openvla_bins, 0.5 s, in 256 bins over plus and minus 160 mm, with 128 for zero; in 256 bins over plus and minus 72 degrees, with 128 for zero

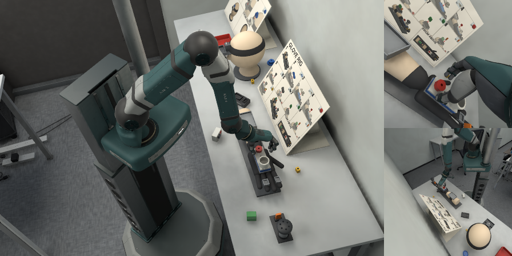R 279 87 1503, 15 68 71, 97 -23 2, 52, tips 15 12 125, 24 79 126, 6 79 126. Base. Camera 1383, -13 -62 -78

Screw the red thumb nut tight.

120 123 133 96 116 94 99 128 130 128 128 127 128 128 128 128 128 128 128
